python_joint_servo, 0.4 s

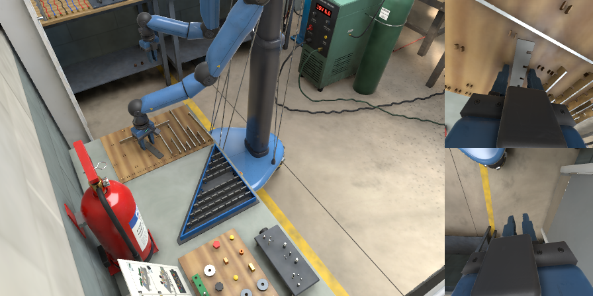R joints 27 -6 111 0 -105 -138, 361 -361 122, 0 0 -100, 94 35 0, 18. L joints -12 25 50 0 -76 -57, 558 118 14, 0 0 -100, -93 -36 0, 41. Torso joints 746. Base. Camera 656 1185 1154, -27 -59 -76, -90 43 -2
right.servo_j([0.476, -0.102, 1.933, -0.002, -1.831, -2.407])
right.gripper.move(0.018)
left.servo_j([-0.203, 0.443, 0.876, -0.002, -1.318, -1.003])
left.gripper.move(0.041)
torso.move(0.746)
base.move(0.000, 0.000, 0.000)

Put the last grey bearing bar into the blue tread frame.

left.gripper.move(0.001)
